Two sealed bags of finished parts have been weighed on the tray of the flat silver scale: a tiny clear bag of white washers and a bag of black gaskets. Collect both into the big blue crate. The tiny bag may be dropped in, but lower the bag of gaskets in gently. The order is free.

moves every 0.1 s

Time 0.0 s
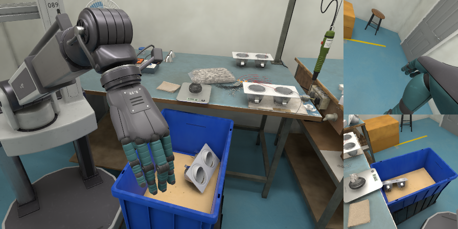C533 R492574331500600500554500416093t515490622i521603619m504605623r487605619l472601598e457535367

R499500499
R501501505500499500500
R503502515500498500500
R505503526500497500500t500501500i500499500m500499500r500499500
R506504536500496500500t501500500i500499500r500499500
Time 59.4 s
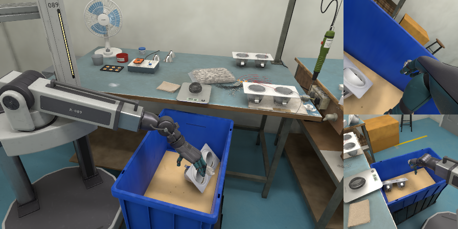C533 R524688442500600500594500467093t515490622i521595621m504605623r487606620l472602598e472631448

Ri498497500
hold
hold
Ri497497501m502504499
hold
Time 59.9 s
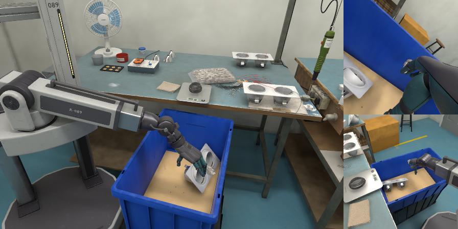C533 R524688442500600500594500467093t515490622i521596621m504607623r487606620l472602598e472631448

Rm502503499
Ri497496500
Ri497498500
Ri497499499m503503499
Ri497500500
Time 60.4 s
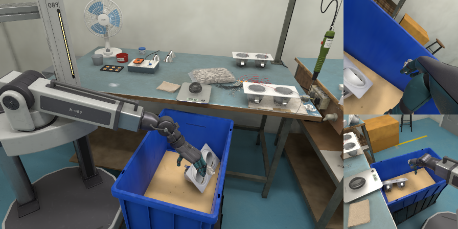C533 R524688442500600500594500467093t515490622i521596621m504607622r487606620l472602598e472631448

hold
Rm503502500
Ri498498500m503501500
hold
Ri498499500m503500500
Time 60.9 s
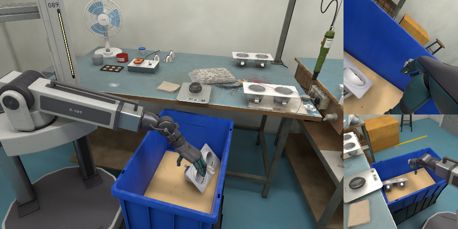C533 R524688442500600500594500467093t515490622i521597621m504607623r487606620l472602598e472631448

hold
Rm502500500
hold
hold
hold
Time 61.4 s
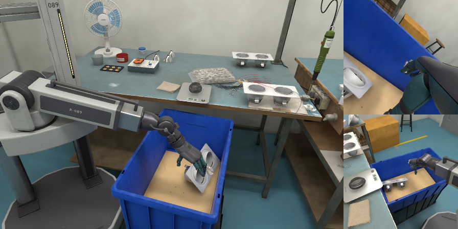C533 R524688442500600500594500467093t515490622i521598621m504605623r487606620l472602598e472631448

hold
hold
hold
Ri497499500
hold
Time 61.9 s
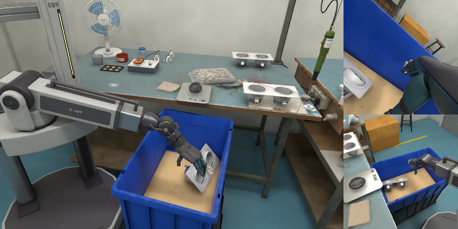C533 R524688442500600500594500467093t515490622i521597621m504605623r487606620l472602598e472631448

hold
Rm503500500
R500499498
R497492487
R494482471
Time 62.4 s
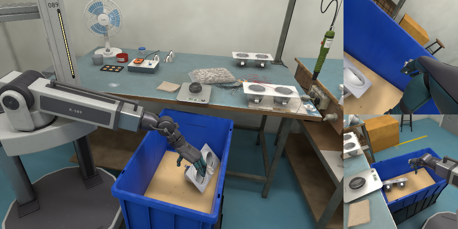C533 R523687439500600500594500467093t515490622i521597621m504605623r487606620l472602598e471630446

R491476462m502500499
R490475460
R494527472i498501499
R499597487
R500554497
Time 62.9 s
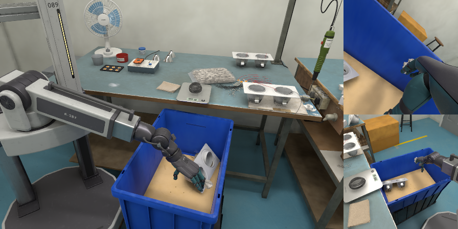C533 R520698424500600500594500467093t515490622i520597620m504606622r487606620l472602598e469639433

R499441500i499500500m502500501
R498454501i499499501
R499560500
R501547500i499496501m501500500
R500440500
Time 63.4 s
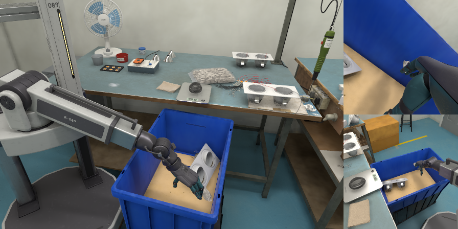C533 R520701424500600500594500467093t515490622i521597621m504604623r487605620l472602598e469641433

R497408500
R497455500i498500500
Ri498498500m501503500
R501501499
R500500499i497497500m502504499
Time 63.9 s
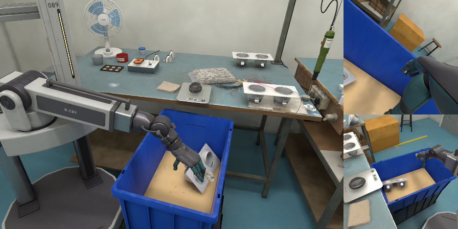C533 R520677424500600500594500467093t515490622i522599620m503603624r487605620l472602598e468621434

hold
Ri497495501m503505499
Ri496494502m503506499
Ri496492502
Rm504506498
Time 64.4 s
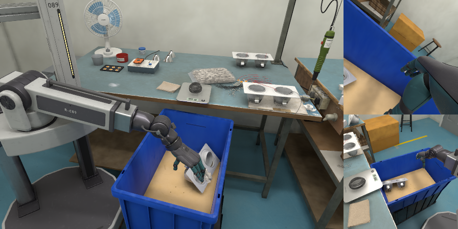C533 R520677424500600500594500467093t515490622i522600620m503603624r487605620l472602598e468622434

Ri495491501m504507498
Rm505508498
Rm505508498
Rm505508498
Ri495492502
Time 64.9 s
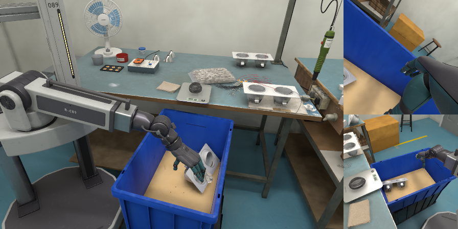C533 R520677424500600500594500467093t515490622i522598620m503603623r487605620l472602598e468622434

Rm505509498
Ri495492501m505508498
hold
Ri497495500
Ri497497500m504506498
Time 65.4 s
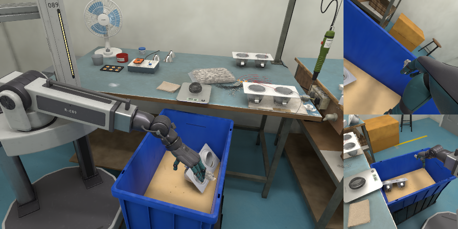C533 R520677424500600500594500467093t515490622i520595621m505606623r487605620l472602598e468622434

Rm503506498
hold
Rm503505498
Ri497495501
Ri497494501m503505498
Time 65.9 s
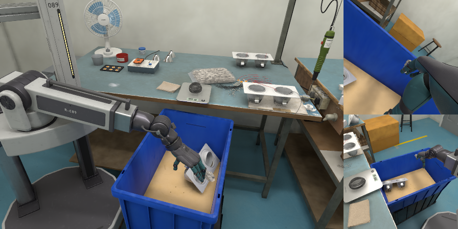C533 R520677424500600500594500467093t515490622i521597621m504606622r487605620l472602598e468622434

Rm503504499
hold
Rm503505499
hold
Ri496493501
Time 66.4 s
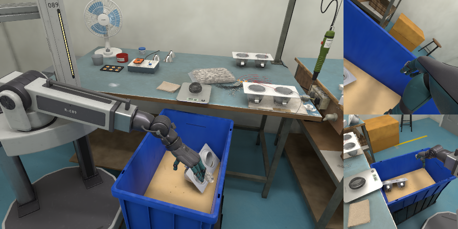C533 R520677424500600500594500467093t515490622i522597621m504604623r487605620l472602598e468622434

hold
Ri495493501
Rm504507499
hold
hold
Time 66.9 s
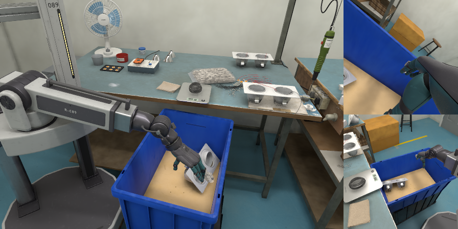C533 R520677424500600500594500467093t515490622i521596621m503604623r487605620l472602598e468622434

hold
hold
Rm505509498
hold
Rm506509497
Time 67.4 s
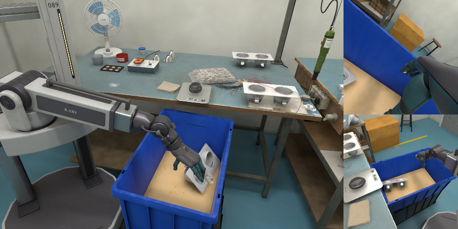C533 R520677424500600500594500467093t515490622i522597621m503604624r487605620l472602598e468622434

Ri494492501
hold
hold
hold
Rm506508498
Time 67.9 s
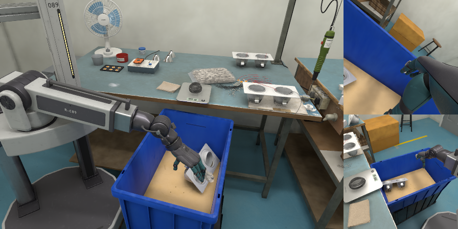C533 R520677424500600500594500467093t515490622i521597621m504606623r487605620l472602598e468622434

hold
hold
Rm506506498
hold
hold
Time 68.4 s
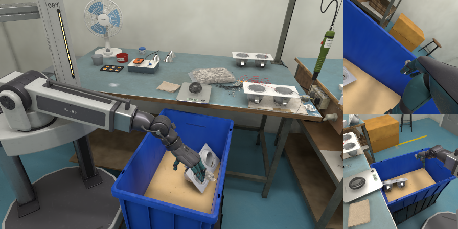C533 R520677424500600500594500467093t515490622i521596621m504606623r487605620l472602598e468622434

hold
hold
hold
hold
Rm506508498
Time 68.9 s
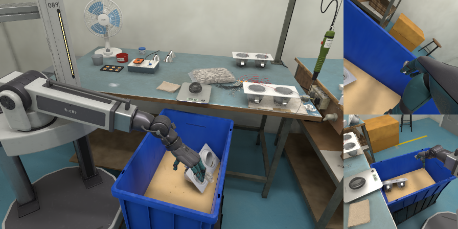C533 R520677424500600500594500467093t515490622i522597621m504605623r487605620l472602598e468622434

hold
Ri493492501
hold
hold
hold
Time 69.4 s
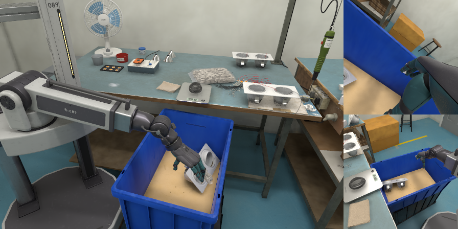C533 R520677424500600500594500467093t515490622i522599620m503604623r487605620l472602598e468622434

Ri492490501m508508497
Rm509509497
R499503496
R498509491500499500500
R497516486500498500500m509509497
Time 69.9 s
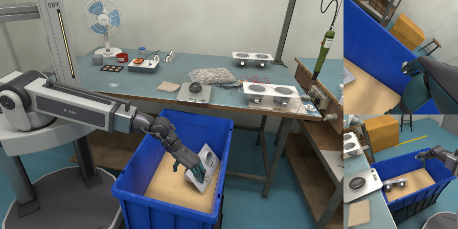C533 R519679423500600500594500467093t515490622i522599620m503604623r487605620l472602598e467623432

R496522481500497500500m510509497
R496525478500497500500
R496524479500498500500i492490501m510509497
R496520482500498500500
R496514487500498500500
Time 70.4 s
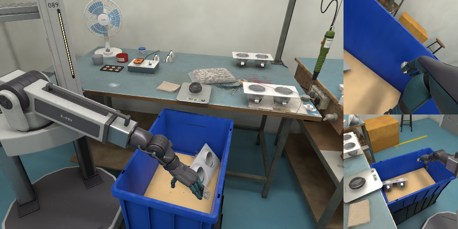C533 R517691413500600500596500472093t515490622i521599620m504606623r487605620l472602598e466633423

R498509492
R499503496
Ri491490502m510508498
Ri491489502
hold
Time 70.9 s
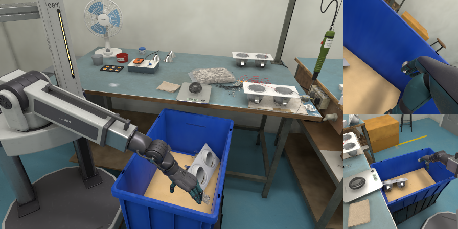C533 R516693411500600500596500473093t515490622i522602620m503605623r487605620l472602598e466635421

R500500499m511508497
hold
Ri490487502
hold
Rm512510496
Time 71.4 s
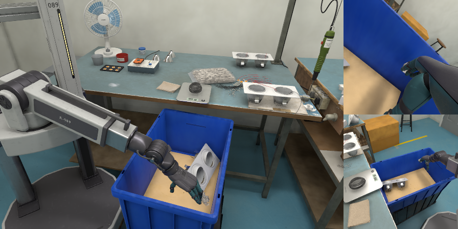C533 R516693411500600500596500473093t515490622i522603619m503604624r487605620l472602598e466635421

hold
Ri489486502
Rm513510496
hold
hold
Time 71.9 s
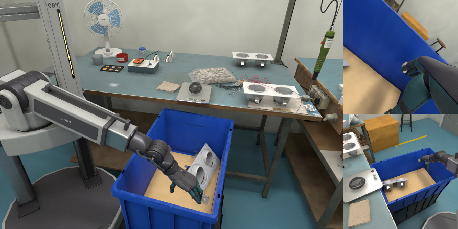C533 R516693411500600500596500473093t515490622i522602619m503604623r487605620l472602598e466635421

Rm513510496
Rm514510496
Ri489487502
R502500499
R509500497m514510496
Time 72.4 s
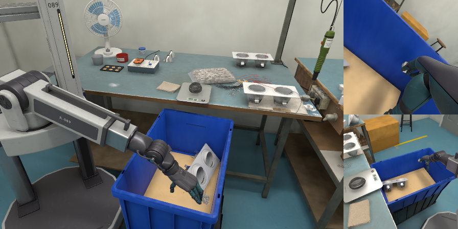C533 R517693411500600500596500473093t515490622i522603619m503605623r487605620l472602598e466635421

R514499495499499500500i488486502
R515499494
R513500495
R510500496m515511496
R506500499m516510496
